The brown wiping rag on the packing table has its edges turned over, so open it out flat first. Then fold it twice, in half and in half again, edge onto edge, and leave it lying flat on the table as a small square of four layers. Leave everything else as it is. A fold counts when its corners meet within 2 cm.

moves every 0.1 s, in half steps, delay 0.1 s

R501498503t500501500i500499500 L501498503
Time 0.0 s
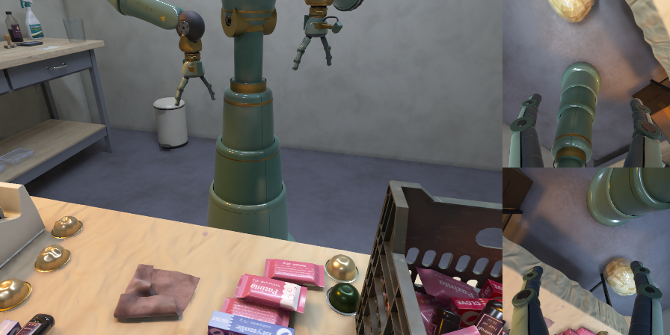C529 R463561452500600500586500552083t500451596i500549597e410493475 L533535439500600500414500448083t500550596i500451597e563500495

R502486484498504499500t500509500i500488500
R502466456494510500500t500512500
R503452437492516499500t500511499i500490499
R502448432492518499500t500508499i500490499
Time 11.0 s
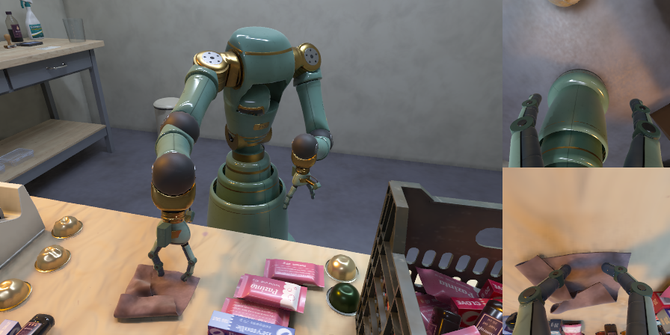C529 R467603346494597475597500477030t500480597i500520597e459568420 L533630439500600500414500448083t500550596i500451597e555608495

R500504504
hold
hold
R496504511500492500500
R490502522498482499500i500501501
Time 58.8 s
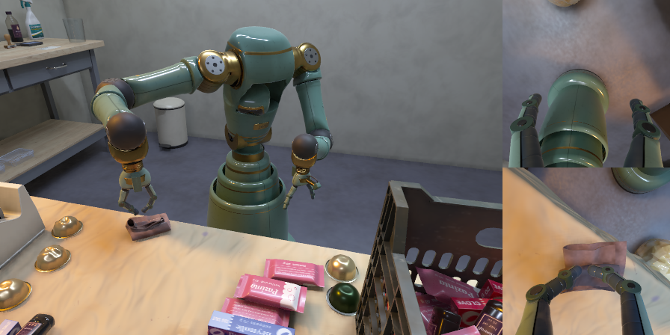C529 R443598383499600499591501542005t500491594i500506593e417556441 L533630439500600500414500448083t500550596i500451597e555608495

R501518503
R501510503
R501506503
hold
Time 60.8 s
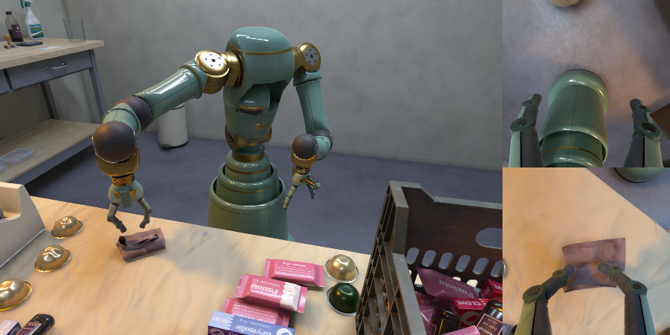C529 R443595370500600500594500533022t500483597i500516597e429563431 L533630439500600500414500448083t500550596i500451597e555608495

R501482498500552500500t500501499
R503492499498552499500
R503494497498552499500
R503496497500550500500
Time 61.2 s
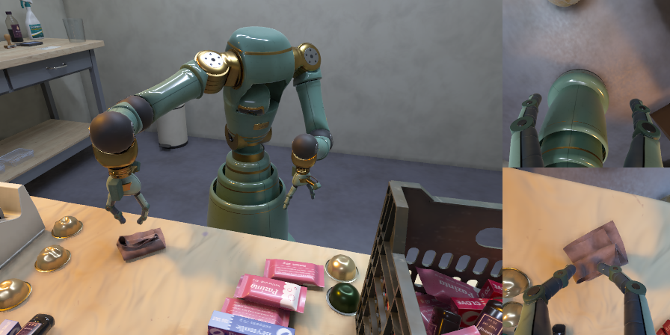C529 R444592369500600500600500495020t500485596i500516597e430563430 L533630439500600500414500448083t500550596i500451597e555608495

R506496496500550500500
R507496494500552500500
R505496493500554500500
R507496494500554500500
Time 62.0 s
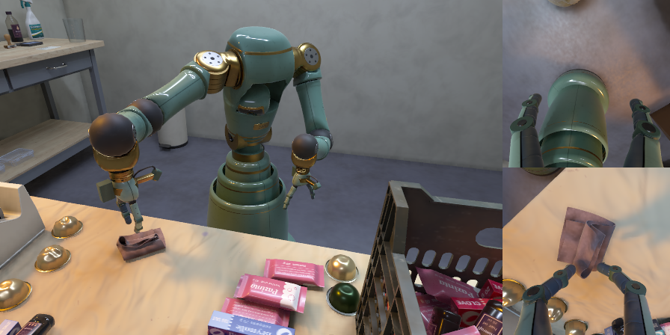C529 R446591364500600500567500426020t500485596i500516597e437563426 L533630439500600500414500448083t500550596i500451597e555608495

R509498488500552500500
R507498494500534500500
hold
hold
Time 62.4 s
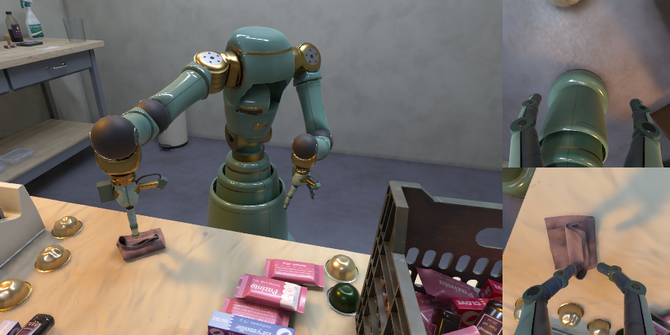C529 R448592362500600500542500409020t500485596i500516597e441563423 L533630439500600500414500448083t500550596i500451597e555608495

hold
hold
R487506506498500506500t500494500i500505499
R474514507496500511500t500490500i500510499
R474518507493500512500i500509500
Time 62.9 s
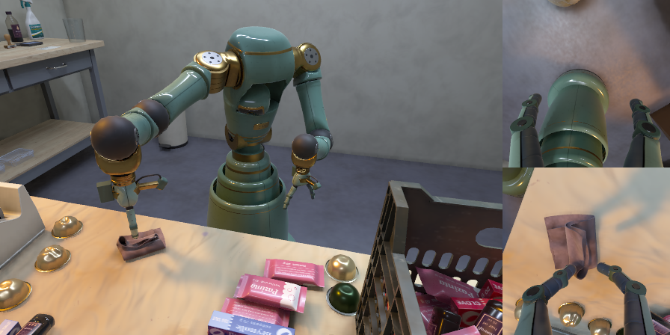C529 R446592362498600499542500409022t500483596i500516597e441563424 L533630439500600500414500448083t500550596i500451597e555608495

R483520506495500509500
R492524505
R498528506
R499522508
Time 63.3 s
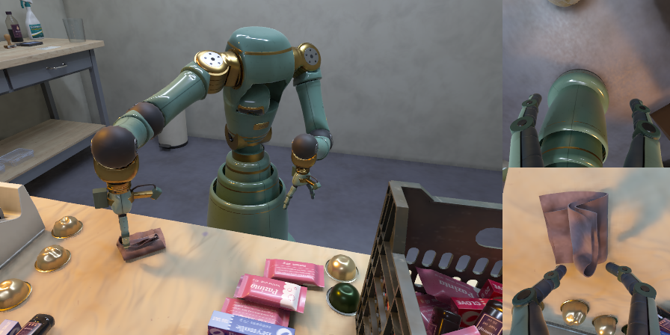C529 R442597362492600496542500409039t500475596i500525597e437566426 L533630439500600500414500448083t500550596i500451597e555608495

R496512509
R494504515
R495498519e481498510
R497492520e481494510
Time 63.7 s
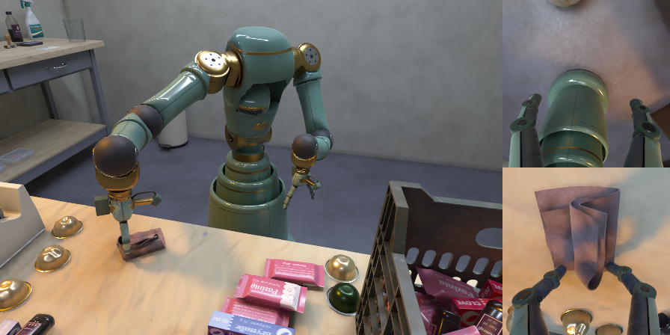C529 R441601364492600496542500409039t500475596i500525597e435567428 L533630439500600500414500448083t500550596i500451597e555608495

R499486519
R500486517
R499488519
R498490521
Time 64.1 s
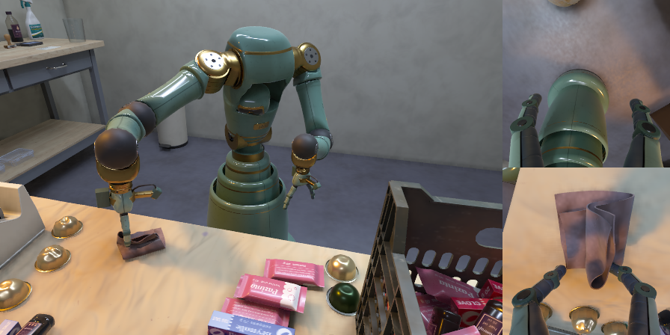C529 R441599367492600496542500409039t500475596i500525597e431566430 L533630439500600500414500448083t500550596i500451597e555608495

R499492519
R499494513
hold
hold
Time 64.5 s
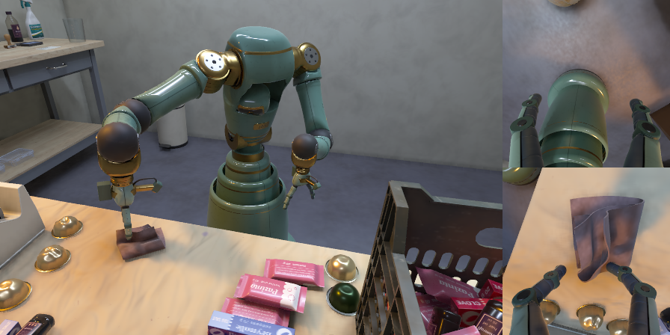C529 R440598370492600496542500409039t500475596i500525597e428565432 L533630439500600500414500448083t500550596i500451597e555608495

hold
hold
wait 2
R500496504502480501500t500488501i500512500
R502494505504460500500t500482501i500519500
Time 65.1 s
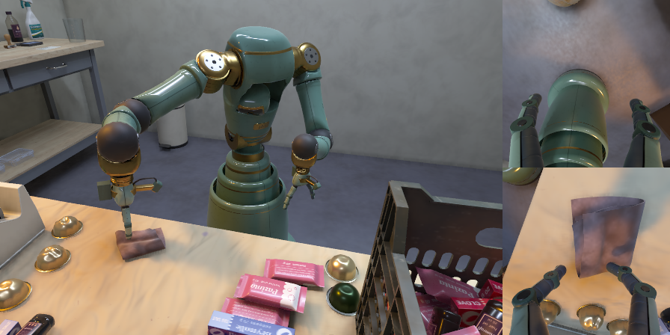C529 R440598370492600496542500409039t500475596i500525597e428565432 L533630439500600500414500448083t500550596i500451597e555608495

R502492505504452500500t500483500
R502492505503452499500
R502492505503452499500
R502494505504454500500
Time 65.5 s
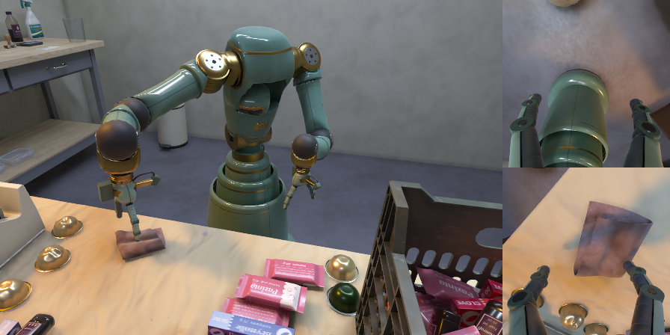C529 R441597370494600497568502427075t500457597i500543597e427565432 L533630439500600500414500448083t500550596i500451597e555608495

R502494505504454500500
R504494506503452499500
R504492506503452499500
R504492506503452499500
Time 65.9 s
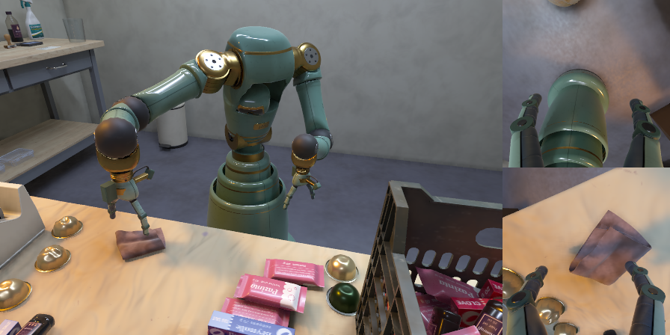C529 R441596371495600498589503455077t500455597i500544597e427564432 L533630439500600500414500448083t500550596i500451597e555608495

R502492505503452499500
R502492505503454499500
R502494505503454499500
R502494505503452499500
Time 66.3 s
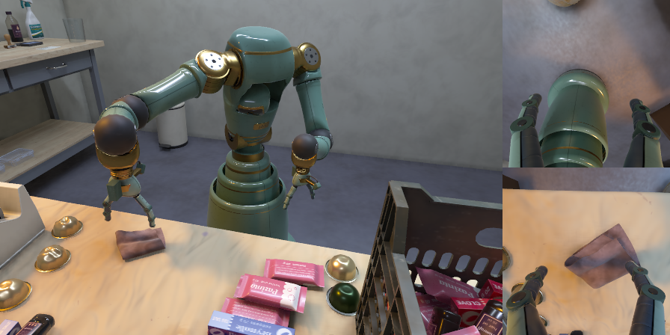C529 R442595371497600498599503489077t500455597i500544597e427563432 L533630439500600500414500448083t500550596i500451597e555608495

R502492505501452498500
R504492506501452498500
R504492506501452498500
R502492505501456496500
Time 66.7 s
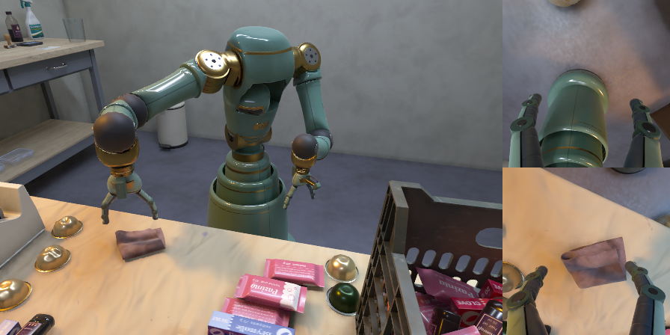C529 R442594372498600499597502524077t500455597i500544597e426562433 L533630439500600500414500448083t500550596i500451597e555608495

R500494504501474498500
hold
hold
R502510505496494509500
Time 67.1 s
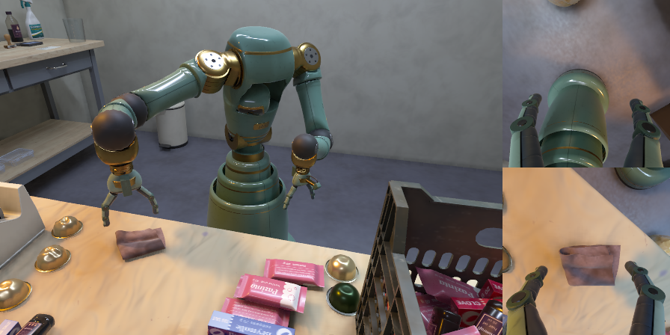C529 R443593372500600500590500544077t500455597i500544597e426562433 L533630439500600500414500448083t500550596i500451597e555608495

R503522503492490516500
R501528503493492512500
R500530504
R500528504499500502500
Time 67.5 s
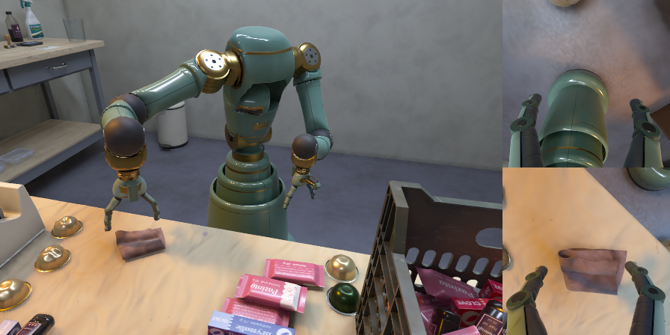C529 R443597372492600496587509548077t500455597i500544597e425563433 L533630439500600500414500448083t500550596i500451597e555608495

R501522503
R501516503
R501508503
hold
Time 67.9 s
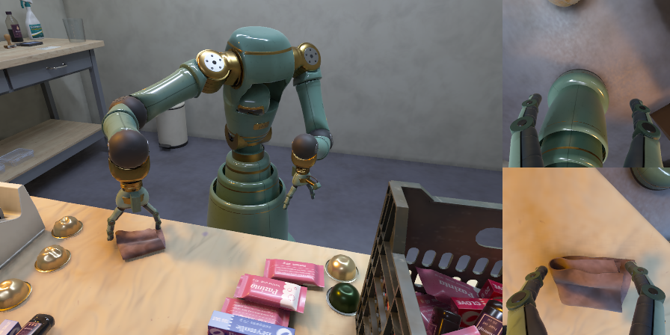C529 R443602372492600495587510548078t500455597i500544597e425564434 L533630439500600500414500448083t500550596i500451597e555608495

R501502503
hold
hold
R504502506t500506500i500495500
R508502507
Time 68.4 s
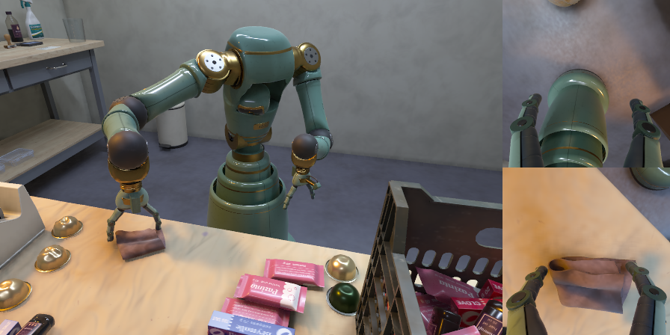C529 R443602372492600496587509548077t500455597i500544597e426565434 L533630439500600500414500448083t500550596i500451597e555608495

R508504507i500495500
R506502507t500502500i500496500
R504502506
Rt500502501i500491501
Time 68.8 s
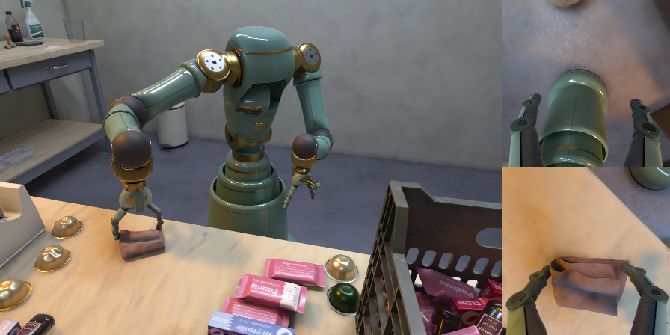C529 R444603373492600496587509548066t500462597i500538596e425565434 L533630439500600500414500448083t500550596i500451597e555608495

R499494502t500512500i500478499
R497482501t500519499i500469496
R499468502t500514499i500479497
R500456504t500508498i500491498
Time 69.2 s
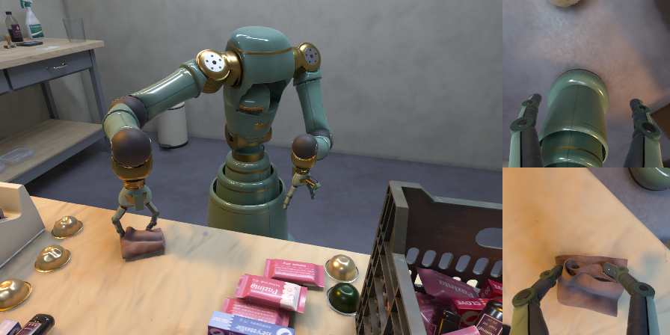C529 R444601373492600496587509548029t500475597i500516595e425564434 L533630439500600500414500448083t500550596i500451597e555608495

R500454504t500502499i500500501
R499458502t500491500i500519503
R499474502t500483501i500525503
hold
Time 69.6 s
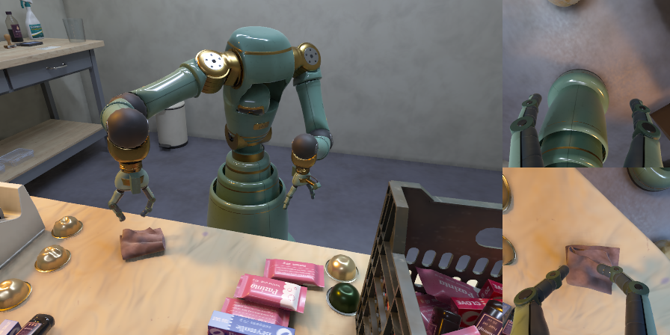C529 R444592373492600495587510548034t500475596i500520596e426562433 L533630439500600500414500448083t500550596i500451597e555608495

R500496504
hold
Rt500502500i500499500
R504500506499510502500t500516500i500489500
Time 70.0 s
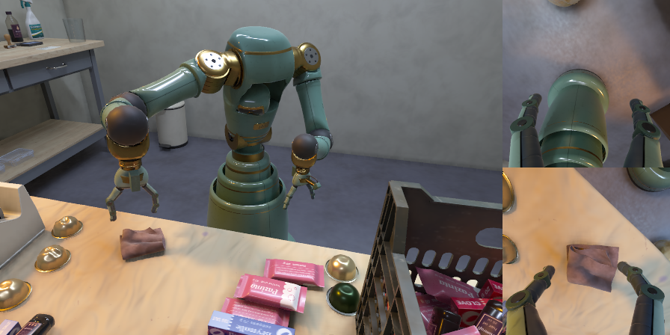C529 R444592373492600495587510548062t500463597i500536597e426562433 L533630439500600500414500448083t500550596i500451597e555608495

R510500512499524502500t500514500
R513502516499530502500t500509500i500489500
R513504516499532504500i500490500
R514508514499530504500t500501500i500495500
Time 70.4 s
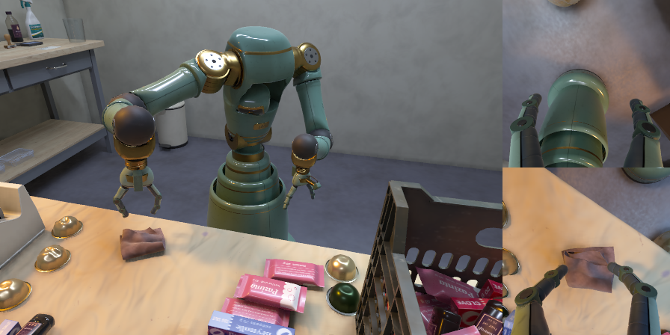C529 R446592375489599497594511533038t500476597i500525597e426562433 L533630439500600500414500448083t500550596i500451597e555608495

R512510513499526504500t500505500i500495500
R509512510499520502500t500507499i500492498
R505512508499512502500t500502500i500498500
R502514505498506499500t500501500
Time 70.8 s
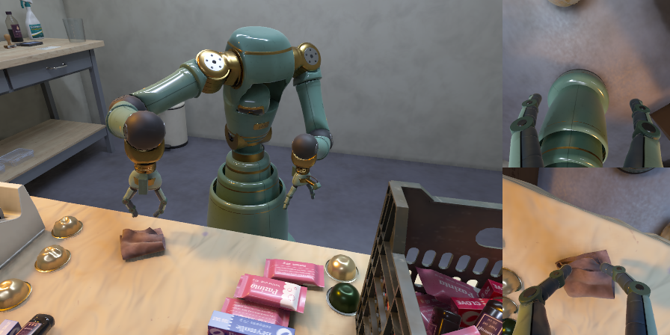C529 R448595377487599498598513516025t500481596i500517597e426564433 L533630439500600500414500448083t500550596i500451597e555608495

R500518504
R501522503i500501500
R501522503
R501520503
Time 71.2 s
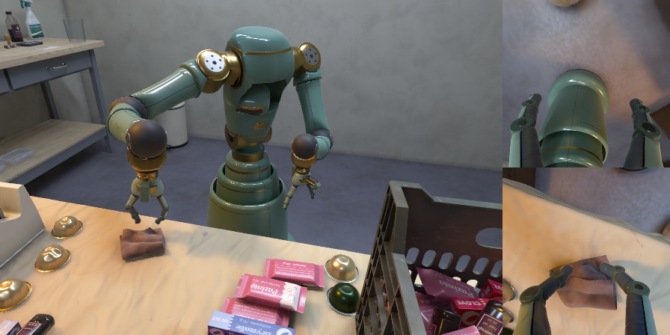C529 R448599377487599498598513514026t500481597i500519597e425565434 L533630439500600500414500448083t500550596i500451597e555608495

R499514504
R499510502
R499506502
R501504503
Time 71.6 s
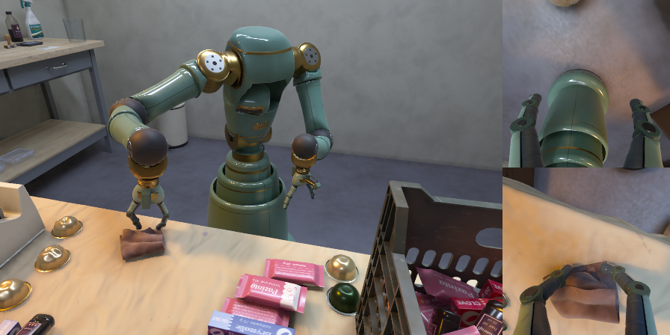C529 R448603377487599498598513514026t500481597i500518597e425566434 L533630439500600500414500448083t500550596i500451597e555608495

hold
hold
R503502503500492504500t500503500i500499501
R506502502500482506500t500506500i500497501
R508502501499470508500i500497501
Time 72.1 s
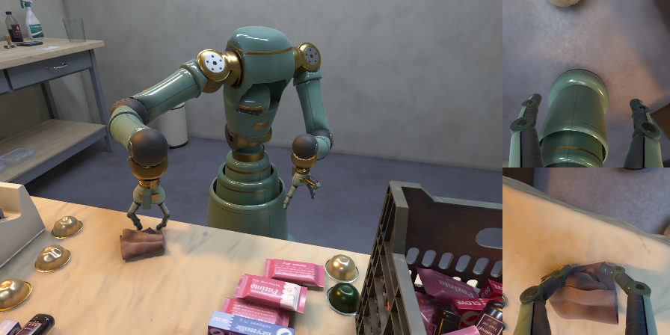C529 R449603377487599497598514516024t500482597i500517596e426566434 L533630439500600500414500448083t500550596i500451597e555608495

R508502501497462507500t500501500i500500501
R506500502498472506500t500509497i500489497
R501500503t500516493i500480491
Rt500518491i500478488
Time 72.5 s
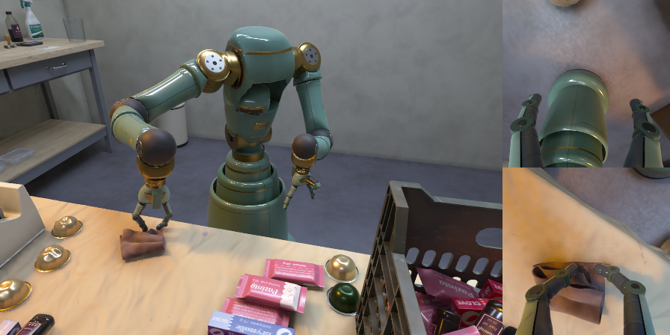C529 R450603377483598493591518536013t500487596i500511595e426566434 L533630439500600500414500448083t500550596i500451597e555608495

Rt500493502i500507503
Ri500510505
R501492503t500492503
hold
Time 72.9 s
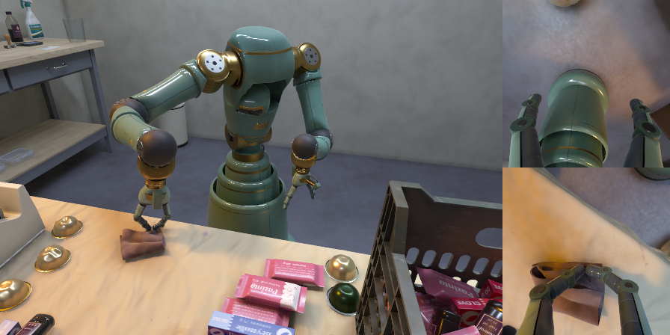C529 R450603376483598493591519537006t500491595i500507595e425566434 L533630439500600500414500448083t500550596i500451597e555608495

R501494503i500504501
Ri500502500
Ri500501500
hold
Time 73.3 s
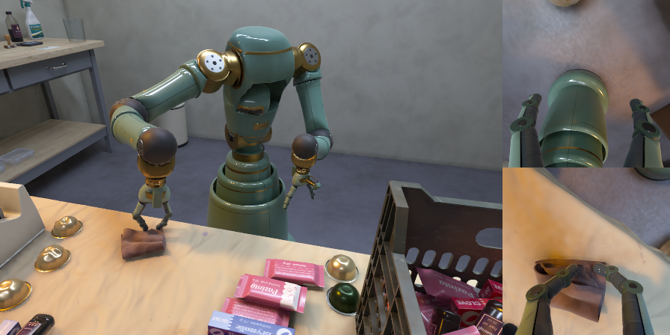C529 R450602376483598493591519537015t500487596i500513597e426566434 L533630439500600500414500448083t500550596i500451597e555608495

R499494504498500499500
R495480509494500493500
R486474514489498485500
R472480517481496478500
R462492515474494473500
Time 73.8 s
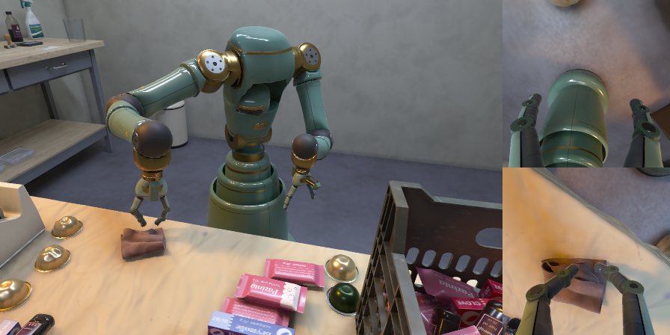C529 R449600377488599489592515537015t500487596i500513597e422562437 L533630439500600500414500448083t500550596i500451597e555608495

R453498510469494469500
R452502501467496470500
R456502492469498475500
R464506488475498482500
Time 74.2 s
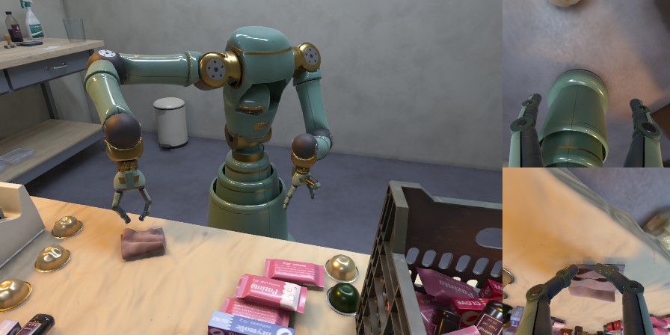C529 R440599379509594468592504539015t500487596i500513597e412539448 L533630439500600500414500448083t500550596i500451597e555608495

R473512487481498488500
R480512490486500492500
R490506494491500495500
R498500499
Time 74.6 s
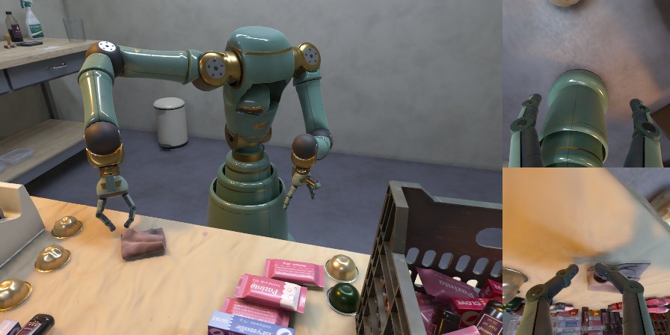C529 R434602376518587455592501539015t500487596i500513597e411537451 L533630439500600500414500448083t500550596i500451597e555608495

hold
hold
R503500493
R506500485
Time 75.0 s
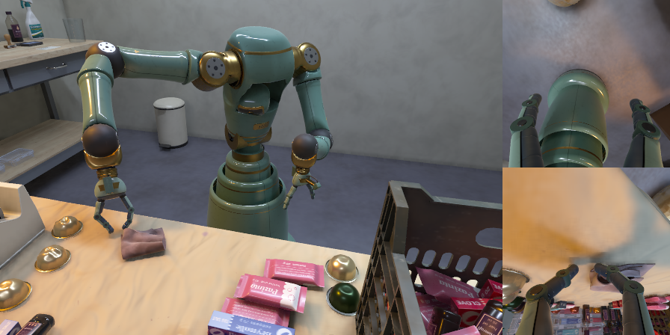C529 R433602375520586454592500539015t500487596i500513597e411537451 L533630439500600500414500448083t500550596i500451597e555608495

R510500485
R511496489
R512492492
R514486491
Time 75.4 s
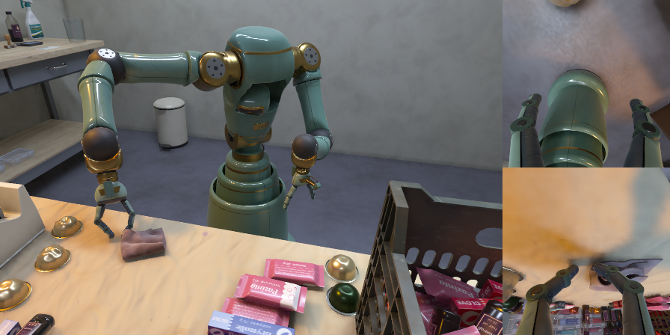C529 R435602372520587454592500539015t500487596i500513597e412541449 L533630439500600500414500448083t500550596i500451597e555608495

R517482489
R517478489
R518478488
R517480485
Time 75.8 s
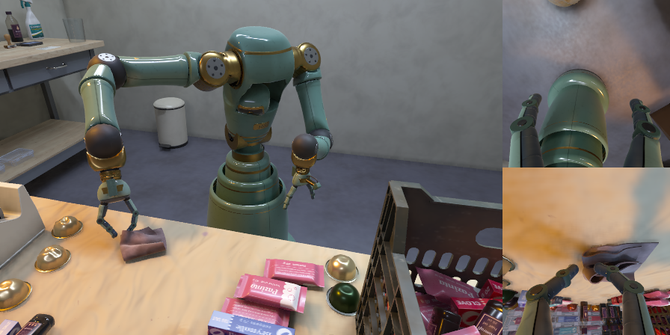C529 R438599369519587454592500539015t500487596i500513597e412543447 L533630439500600500414500448083t500550596i500451597e555608495

R510488491
hold
R501496503
hold
R500498504501502498500t500505500i500495500
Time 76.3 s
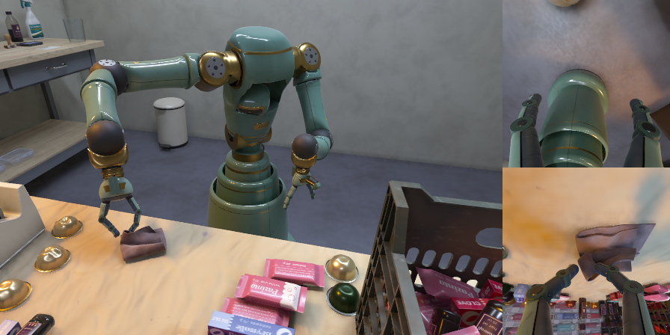C529 R440597367519587454592500539015t500487596i500513597e413546446 L533630439500600500414500448083t500550596i500451597e555608495

R503504508506518496500
R505508510513536494500t500505500
R506508511514546492500t500503499i500495499
R505506510514548492500t500509496i500487494
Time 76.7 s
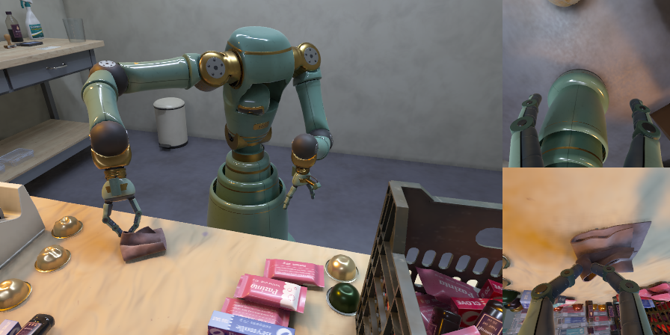C529 R441598367516588456596496527006t500492596i500509597e413547445 L533630439500600500414500448083t500550596i500451597e555608495

R506502511512548492500t500503499i500496499
R507498509511550494500t500505498i500493497
R509498510511552494500t500507497i500490495
R509498510509552493500t500498501i500503501
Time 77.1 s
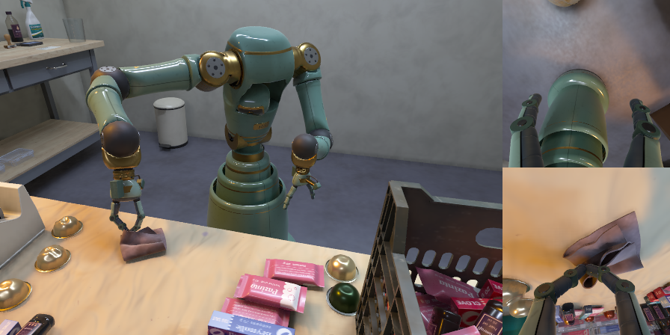C529 R442599369506592460599490490000t500495595i500504595e414550444 L533630439500600500414500448083t500550596i500451597e555608495

R508498507507552494500
R508498507506552496500t500497501
R508500507505554498500i500502501
R508500507503556499500
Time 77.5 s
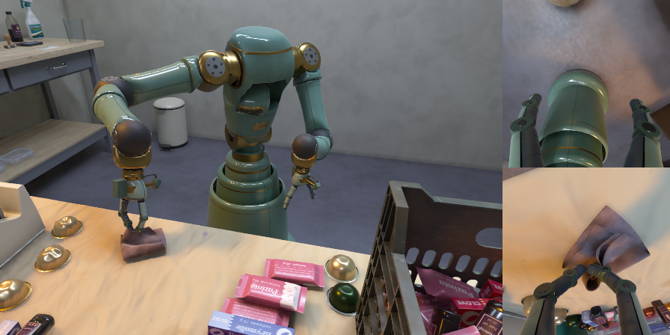C529 R443599370495594466588487453001t500494596i500506596e416556441 L533630439500600500414500448083t500550596i500451597e555608495

R507500505501558498500
R507500505500556500500
R507500505498550499500
R504502506497540501500
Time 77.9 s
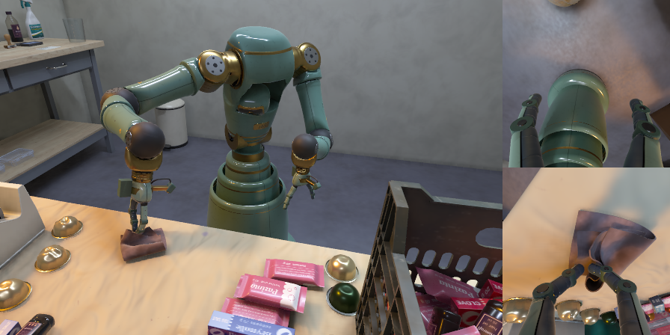C529 R445600371483594472561488422003t500493596i500507597e420561438 L533630439500600500414500448083t500550596i500451597e555608495

R503504503498528499500
R503506503496516499500
R503506503
R502508501498502499500
